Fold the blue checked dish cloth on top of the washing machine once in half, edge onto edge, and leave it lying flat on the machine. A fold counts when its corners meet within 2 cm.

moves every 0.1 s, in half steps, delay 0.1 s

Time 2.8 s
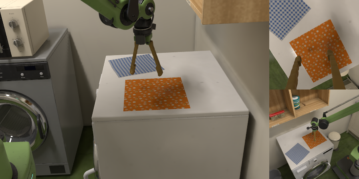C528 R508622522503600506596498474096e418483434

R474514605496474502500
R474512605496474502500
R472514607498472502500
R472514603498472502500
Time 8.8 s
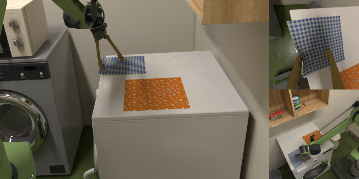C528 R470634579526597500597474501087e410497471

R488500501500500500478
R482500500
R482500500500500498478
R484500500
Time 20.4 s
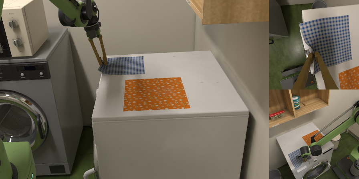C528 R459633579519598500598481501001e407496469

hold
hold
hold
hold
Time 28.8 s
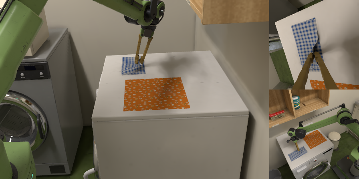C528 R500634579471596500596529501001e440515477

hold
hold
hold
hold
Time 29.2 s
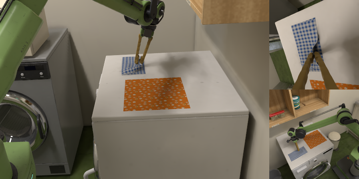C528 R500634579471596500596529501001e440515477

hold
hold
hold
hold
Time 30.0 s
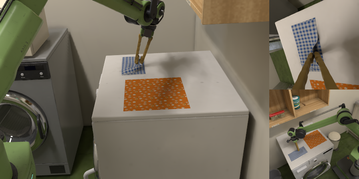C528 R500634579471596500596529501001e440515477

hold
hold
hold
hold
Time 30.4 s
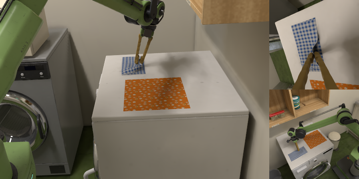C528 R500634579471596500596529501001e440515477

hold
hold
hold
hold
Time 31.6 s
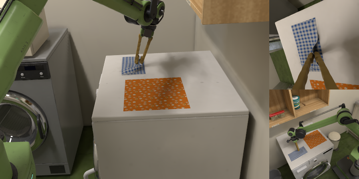C528 R500634579471596500596529501001e440515477

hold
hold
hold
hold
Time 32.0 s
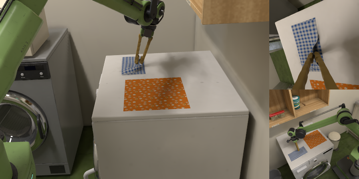C528 R500634579471596500596529501001e440515477

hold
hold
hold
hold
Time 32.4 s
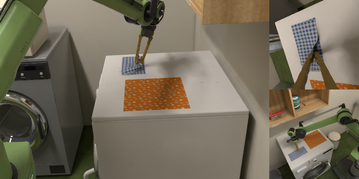C528 R500634579471596500596529501001e440515477

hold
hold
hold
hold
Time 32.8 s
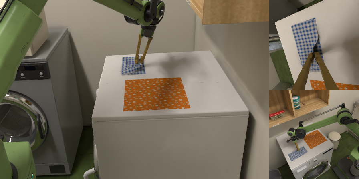C528 R500634579471596500596529501001e440515477

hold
R494492501499500492500
R492486501500500484500
R486478499500500476500
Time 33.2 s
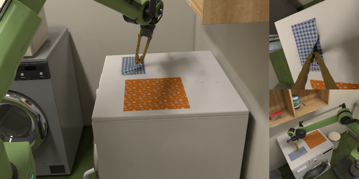C528 R500633580474597500597526501001e440514477

R484476500501500470500
R478474500501500466500
R478474500501500466500
R476478500501500466500
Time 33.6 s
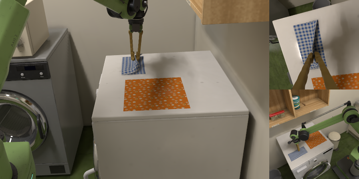C528 R496628579496600500600504501001e430506473

R474482501501500468500
R476484500499500472500
R482488500498500480500
R490494501499500490500
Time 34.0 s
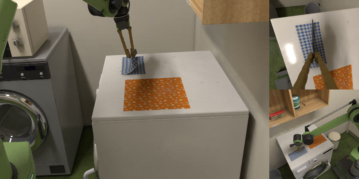C528 R492625579518598500598482501001e420499469

hold
hold
hold
hold
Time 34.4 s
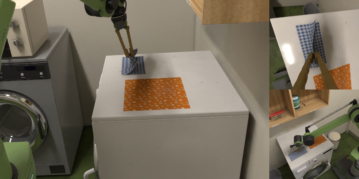C528 R491624580521598500598479501001e419499469

hold
hold
hold
hold
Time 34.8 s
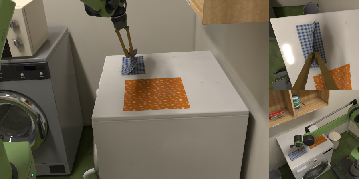C528 R491624579521598500598479501001e419499469

hold
hold
hold
hold
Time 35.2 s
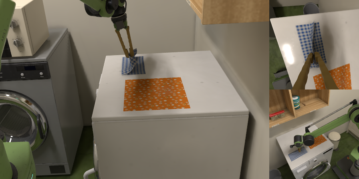C528 R491624579521598500598479501001e419499469

hold
hold
hold
hold
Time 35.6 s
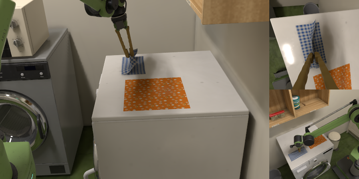C528 R491624579521598500598479501001e419499469

hold
hold
R502508500500502498500
R508520499
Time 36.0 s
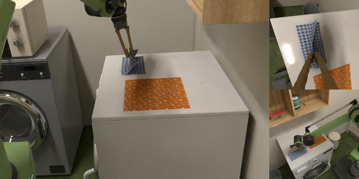C528 R491625579521598500598479501001e419499469

R518530500500500498500
R526532499
R526526499500500504500
R520514500501500506500
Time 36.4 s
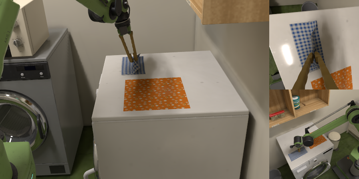C528 R496631579521598500598479501001e421501472

R510504501
hold
R498498500
hold
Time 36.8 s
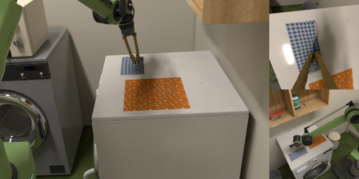C528 R498632579519598500598481501001e424503473

hold
hold
hold
hold
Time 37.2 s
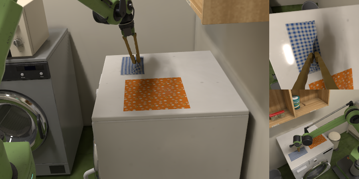C528 R498633579519598500598481501001e424503473

hold
hold
hold
hold
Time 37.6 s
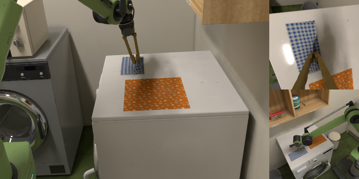C528 R498633579519598500598481501001e424503473

hold
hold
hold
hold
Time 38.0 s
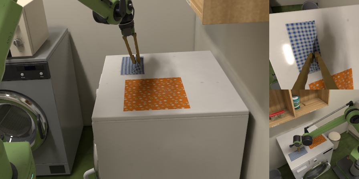C528 R498633579519598500598481501001e424503473

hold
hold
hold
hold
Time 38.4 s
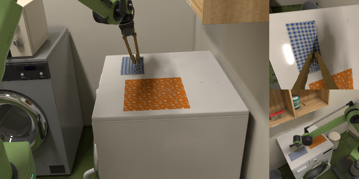C528 R498633579519598500598481501001e424503473

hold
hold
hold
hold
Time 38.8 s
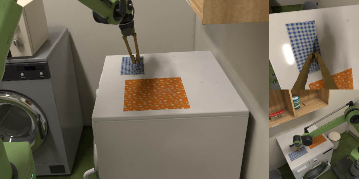C528 R498633579519598500598481501001e424503473

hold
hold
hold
R500500500499500514510
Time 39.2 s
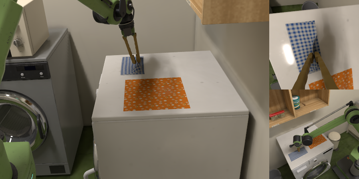C528 R498633579519598500598481501001e424503473

R504502500501500526524
R510502499501500532500
R510494499499500532535
R514486501499500528500
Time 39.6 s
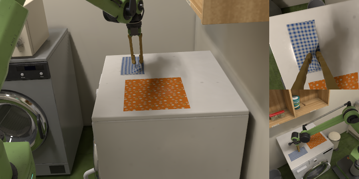C528 R500633579501600500600499501019e429506474

R518478500500500520532
R516468500
R516458500500500500528
R508446499501500492500
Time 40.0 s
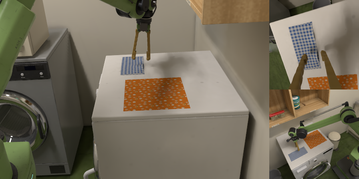C528 R504627579489599500599511501055e435509474

R500436500501500486523
R488434501500500482500
R480440502500500482518
R480450500501500486500
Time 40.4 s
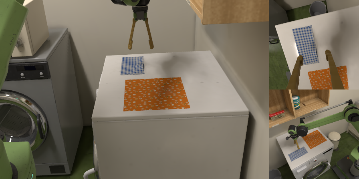C528 R504614580499600500600501501084e430504470

R482466500499500490500
R490484501499500494500
hold
R498498500
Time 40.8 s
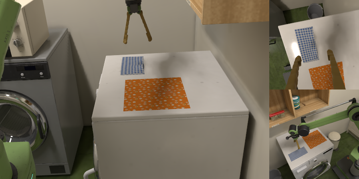C528 R501608579505600500600495501096e425499466

hold
hold
hold
hold
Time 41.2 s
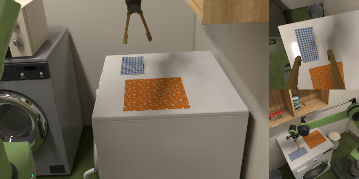C528 R501608579505600500600495501096e424499466

hold
hold
hold
hold
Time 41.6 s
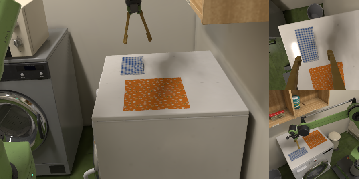C528 R501608579505600500600495501096e424499466

hold
hold
hold
hold
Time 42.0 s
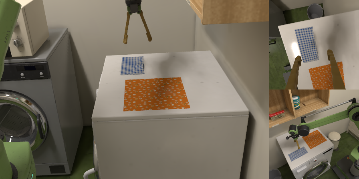C528 R501608579505600500600495501096e424499466

hold
hold
hold
hold
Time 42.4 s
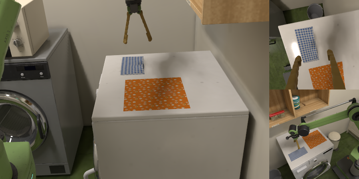C528 R501608579505600500600495501096e424499466

done
